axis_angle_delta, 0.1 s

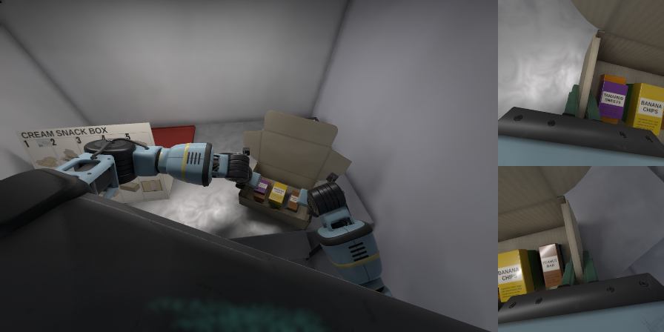R 473 -107 40, 42 -5 -91, -10 -100 1, 9. L 497 142 41, 42 -4 -91, -9 -100 0, 9. Base. Head 18 50. Camera 128 23 604, 61 20 -76, 31 -95 0

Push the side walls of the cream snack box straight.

right position: 0.2 3.3 0.0; rotation: 0.02 -0.07 1.00 6.5; gripper: 0.7
left position: -2.5 2.5 -0.1; rotation: 0.00 0.00 1.00 6.5; gripper: 0.7
base: 0.0 0.0 0.0
head: -0.1 0.0
